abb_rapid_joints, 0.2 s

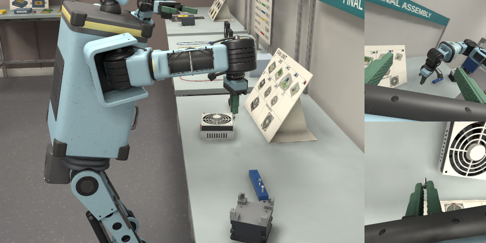R joints 113 26 -107 100 -85 76 -106, 459 -101 145, 0 0 -100, 4 100 0, 8. L joints 44 47 13 134 -79 64 3, 386 216 461, 49 -87 -7, -86 -50 14, 110. Torso joints 488. Base. Camera -220 -1513 756, 29 87 -39, 94 -33 -2
T_ROB_R: MoveAbsJ [112.6,26.4,-106.8,99.9,-85.0,76.0,-105.9], vmax, fine, tool0;
T_ROB_R: g_MoveTo 7.6;
T_ROB_L: MoveAbsJ [43.9,46.8,13.2,134.1,-79.1,64.0,2.6], vmax, fine, tool0;
T_ROB_L: g_MoveTo 110.0;
Set_torso [488.5];
Set_base [0.0,0.0,0.0];

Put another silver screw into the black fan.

T_ROB_R: MoveAbsJ [110.7,20.7,-105.3,94.8,-85.1,76.5,-128.6], vmax, fine, tool0;
T_ROB_R: g_MoveTo 0.0;
T_ROB_L: MoveAbsJ [43.7,46.7,13.2,134.0,-79.1,64.1,2.4], vmax, fine, tool0;
Set_base [0.0,-0.1,0.0];
